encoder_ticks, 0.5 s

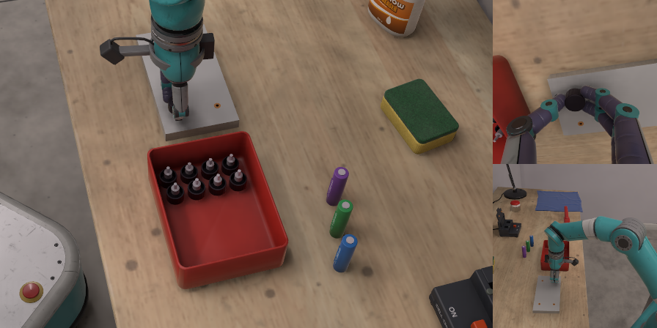R joints 76 37 80 -21 74 -135, 171 -440 39, 0 0 -100, 78 63 0, 14, tips 0 -16 122, 10 13 123, -10 13 123. Torso joints 530. Camera -379 -769 832, 53 21 -82, 47 -88 8
2911,2473,2959,1815,2886,509,14,0,-16,122,10,13,123,-10,13,123,530

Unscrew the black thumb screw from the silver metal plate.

2910,2473,2960,1812,2885,107,0,0,-9,119,10,8,121,-10,9,121,530
